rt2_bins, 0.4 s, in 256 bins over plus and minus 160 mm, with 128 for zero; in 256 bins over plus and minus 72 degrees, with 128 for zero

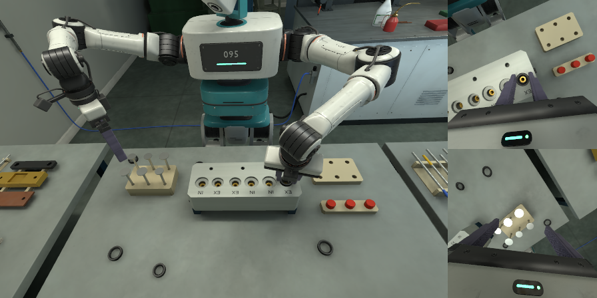R 419 -356 227, 0 0 -100, -71 -71 0, 128. L 457 178 136, -36 8 -93, 21 98 0, 35. Base. Camera 861 58 664, -70 -11 -71, -9 99 -7

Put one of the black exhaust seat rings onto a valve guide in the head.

0 128 128 128 128 128 128 0 128 128 128 128 128 128 138 128 128 128
